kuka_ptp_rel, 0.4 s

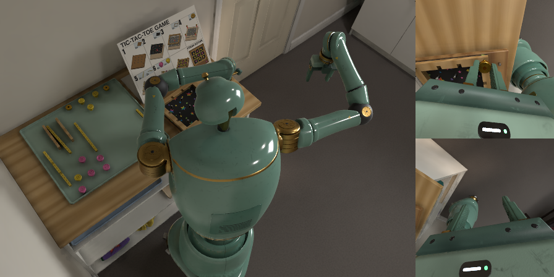R joints 81 88 -39 103 -153 158 -43, 405 -510 203, 0 0 -100, -17 -99 0, 75. L joints 106 -5 -88 82 127 -113 47, 463 -104 77, 0 0 -100, -98 -21 0, 25. Torso joints 194. Base. Camera -499 257 1386, 50 -17 -85, -23 -97 5

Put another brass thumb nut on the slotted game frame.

L: PTP_REL {A1 -0.48, A2 0.07, A3 -0.19, A4 0.06, A5 -0.61, A6 0.29, A7 -0.18}
L: GRIP(20.5)
